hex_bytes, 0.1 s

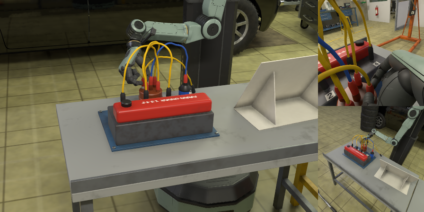R -52 716 1567, 47 77 -43, -68 0 -74, 4, tips 25 37 129, 24 67 131, 8 54 75, -13 52 67. Base. Camera 843, 1 46 89, 100 -2 0

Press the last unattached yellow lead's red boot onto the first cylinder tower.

800800800800800800F557FA7EF801800800800800800800800800800800800800
